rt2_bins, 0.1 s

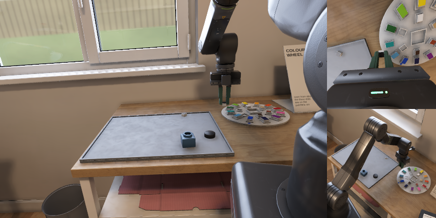R 644 129 70, 0 -1 -100, 10 -100 1, 15. Base. Camera -145 159 312, 91 27 -32, 26 -96 -7

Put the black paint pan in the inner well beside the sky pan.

0 128 118 128 128 128 100 231 128 128 128
